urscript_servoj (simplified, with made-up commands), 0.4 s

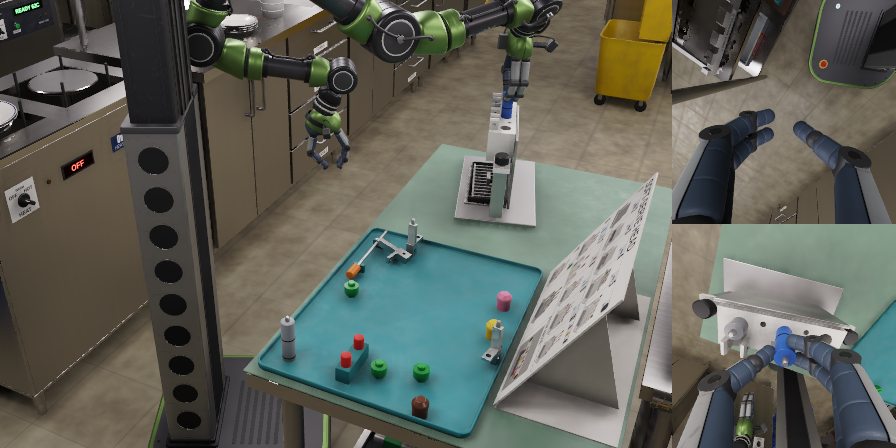R joints -23 46 54 37 -91 112, 654 89 1152, -6 -4 -100, 10 -99 3, 13, tips 0 -17 145, 12 11 146, -12 16 146. L joints 2 -27 109 0 -110 0, 250 228 910, 19 1 -98, -98 -4 -19, 20, tips 0 19 145, 12 -18 147, -12 -18 147. Torso joints 841. Base. Camera 260 -1524 1772, 0 86 -51, 100 0 0
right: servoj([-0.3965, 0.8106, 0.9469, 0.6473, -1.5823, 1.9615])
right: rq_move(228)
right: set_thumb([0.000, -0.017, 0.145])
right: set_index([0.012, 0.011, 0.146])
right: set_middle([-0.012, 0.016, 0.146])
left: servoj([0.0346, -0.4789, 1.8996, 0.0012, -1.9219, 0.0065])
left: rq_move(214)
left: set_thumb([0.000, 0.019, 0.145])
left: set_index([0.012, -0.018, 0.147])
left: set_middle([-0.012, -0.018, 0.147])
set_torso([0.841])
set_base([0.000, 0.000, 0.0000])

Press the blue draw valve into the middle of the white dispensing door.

right: servoj([-0.3959, 0.8091, 0.9211, 0.6471, -1.5621, 1.9453])
right: rq_move(255)
right: set_thumb([0.000, -0.004, 0.139])
right: set_index([0.012, 0.002, 0.142])
right: set_middle([-0.012, 0.004, 0.141])
left: rq_move(213)
set_base([0.000, 0.000, -0.0003])
